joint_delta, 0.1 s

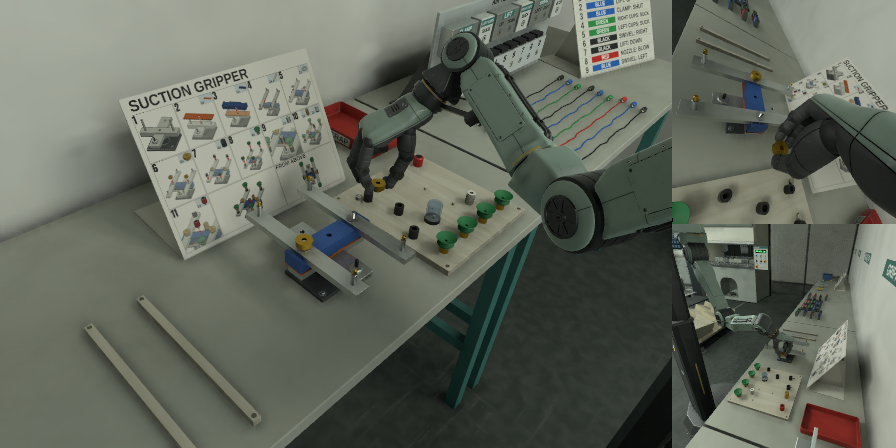R joints 90 31 78 39 -98 -70, 207 -585 120, 3 -2 -100, 98 -19 4, 21, tips 20 36 149, 31 76 150, 8 75 150, -13 52 67. Torso joints 749. Base. Camera 611 143 669, -32 -71 -62, -93 36 6

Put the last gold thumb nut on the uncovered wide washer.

R486517476513463443485t500513497i499494498m500494498r500500500 B500500500
